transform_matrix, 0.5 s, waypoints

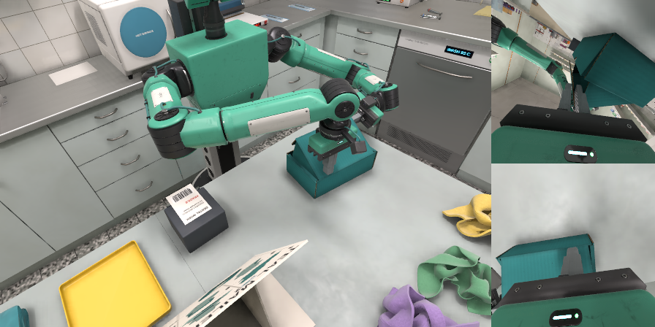R 653 -30 92, 0 1 -100, -8 -100 -1, 0. L 543 138 107, -2 -100 0, 95 -1 -32, 9. Camera 997 -460 625, -64 35 -68, 55 83 -10
right matrix: 0.997 -0.082 0.000 0.653 -0.082 -0.997 0.005 -0.030 -0.001 -0.005 -1.000 0.092; gripper: 0.000
left matrix: -0.320 0.947 -0.015 0.543 0.008 -0.013 -1.000 0.138 -0.947 -0.320 -0.003 0.107; gripper: 0.009

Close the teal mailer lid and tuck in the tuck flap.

right matrix: 0.997 -0.081 -0.001 0.653 -0.081 -0.997 0.003 -0.029 -0.001 -0.003 -1.000 0.084
left matrix: -0.465 0.882 -0.078 0.546 0.038 -0.068 -0.997 0.140 -0.885 -0.466 -0.001 0.108; gripper: 0.007
